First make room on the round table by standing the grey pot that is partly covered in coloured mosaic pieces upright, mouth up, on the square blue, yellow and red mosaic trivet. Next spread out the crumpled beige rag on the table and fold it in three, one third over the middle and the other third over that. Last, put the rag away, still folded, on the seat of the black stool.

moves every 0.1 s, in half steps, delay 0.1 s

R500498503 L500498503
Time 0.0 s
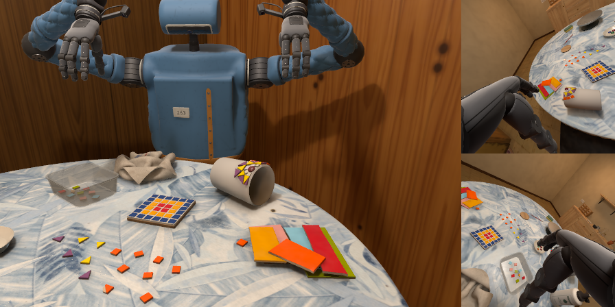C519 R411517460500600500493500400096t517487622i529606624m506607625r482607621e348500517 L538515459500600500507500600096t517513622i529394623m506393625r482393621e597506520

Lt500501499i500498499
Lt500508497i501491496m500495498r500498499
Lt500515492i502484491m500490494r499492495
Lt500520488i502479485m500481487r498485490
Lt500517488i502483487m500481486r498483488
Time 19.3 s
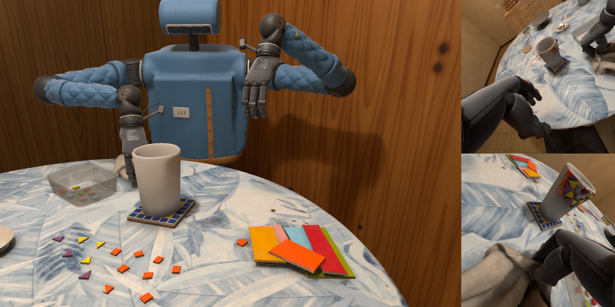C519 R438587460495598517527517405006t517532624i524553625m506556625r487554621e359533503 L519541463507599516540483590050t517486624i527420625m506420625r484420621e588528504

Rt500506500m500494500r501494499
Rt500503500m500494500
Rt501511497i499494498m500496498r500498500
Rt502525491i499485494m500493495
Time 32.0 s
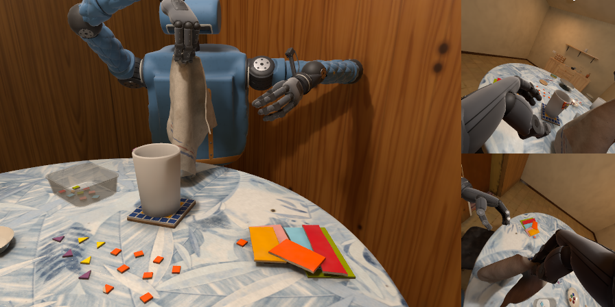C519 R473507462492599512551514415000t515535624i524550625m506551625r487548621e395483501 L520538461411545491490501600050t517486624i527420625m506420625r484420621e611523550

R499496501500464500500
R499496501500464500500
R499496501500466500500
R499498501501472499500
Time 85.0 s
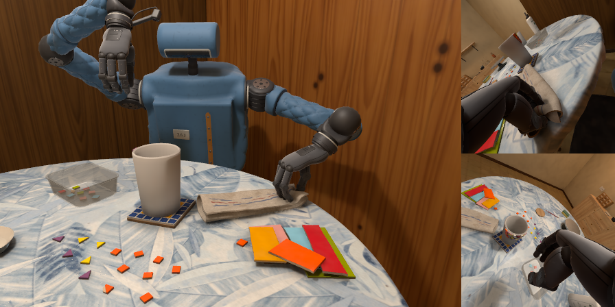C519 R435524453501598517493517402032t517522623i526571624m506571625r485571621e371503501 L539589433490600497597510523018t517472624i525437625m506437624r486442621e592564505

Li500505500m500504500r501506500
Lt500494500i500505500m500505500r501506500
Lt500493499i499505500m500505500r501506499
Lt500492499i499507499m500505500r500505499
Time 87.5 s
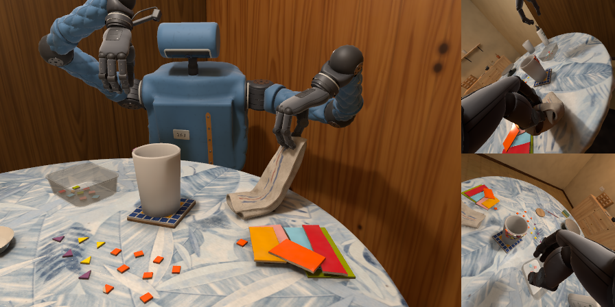C519 R435524453501598517493517402032t517522623i526571624m506571625r485571621e371503501 L536552433492600498596509527003t516463624i524444625m506443625r487450621e587549496

L525460520501466499500
L526474522501464499500
L526476522501464499500
L528474520501466499500
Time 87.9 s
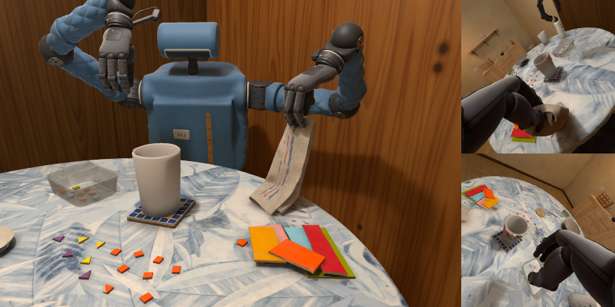C519 R435524453501598517493518402032t517522623i526571624m506571625r485571621e371503501 L541542436493600497586507550003t515463623i524444625m506443625r487450621e592544501

L528474520503466497500
L526476522503464497500
L526476522501464499500
L526474522501466499500
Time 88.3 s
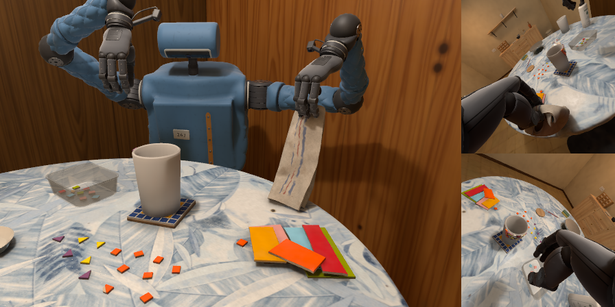C519 R435524453501598517493518402032t517522623i526571624m506571625r485571621e371503501 L548538440495600498569505572003t514463623i524444625m506443625r487450621e596541507

L526476522503466497500
L528476520503464497500
L528476520503464497500
L525480520501466499500
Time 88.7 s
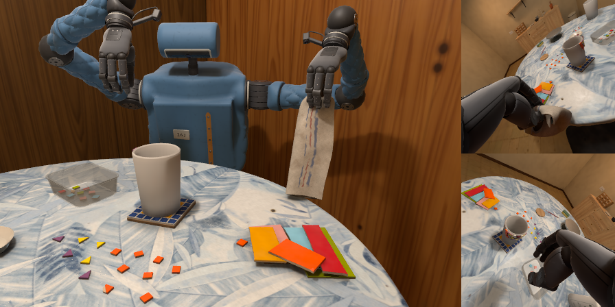C519 R435524453501598517493518402032t517522623i526571624m506571625r485571621e371503501 L554533445497600498547503588003t513463623i524445625m506442625r487450621e599539511

L524488522501466499500
L525500520503464497500
L524512519503464497500t509466483
L522524520501466499500
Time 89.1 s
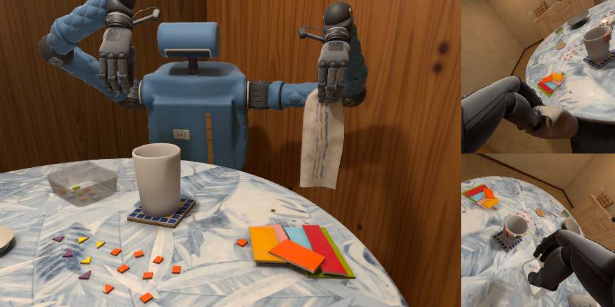C519 R435524453501598517493517402032t517522623i526571624m506571625r485571621e371503501 L560531449499600499522501598002t512463623i524446624m506442625r487450621e601538515

L522536520501466499500
L521550519501464499500
L519560517500464500500
L519570517500466500500
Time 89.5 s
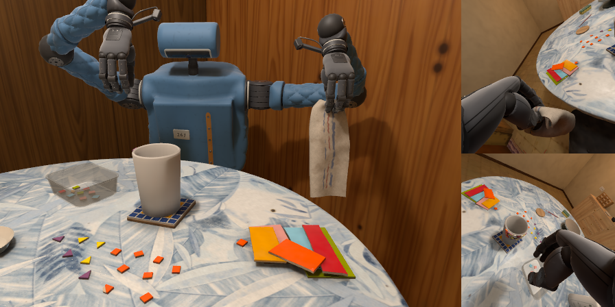C519 R435524453501598517493518402032t517522623i526571624m506571625r485571621e371503501 L566539453500600500494500600002t511463623i524446624m506442625r487450621e605540523

L519578520500466500500
L518582519500464500500
L519582517500464500500m500513494
L519584517500464500500
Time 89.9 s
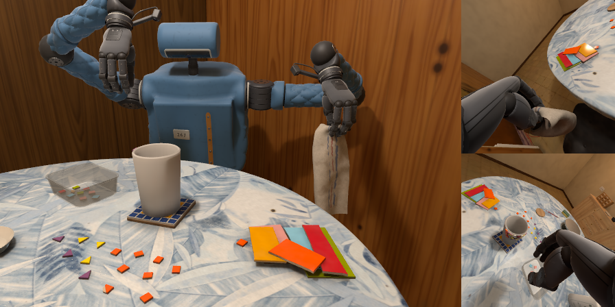C519 R435524453501598517493518402032t517522623i526571624m506571625r485571621e371503501 L570557456500600500468500595002t510462623i524447624m506441625r487449621e609542535

L518582519500464500500
L518582519500466500500
L518582519500466500500
L519582517500464500500
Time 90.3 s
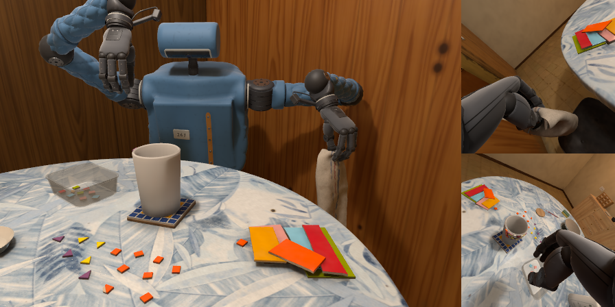C519 R435524453501598517493518402032t517522623i526571624m506571625r485571621e371503501 L575576460500600500444500583001t509462623i524448624m506441625r487449622e610542542

L517578517500466500500t512466484
L514562514500472500500
L510542510500480500500
L503520506
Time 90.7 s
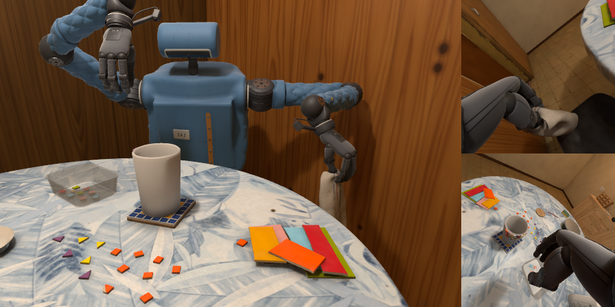C519 R435524453501598517493518402032t517522623i526571624m506571625r485571621e371503501 L579594463500600500425500566001t509462622i524448624m506441625r487449622e610543542

hold
L499496501
hold
L499496501500498500500
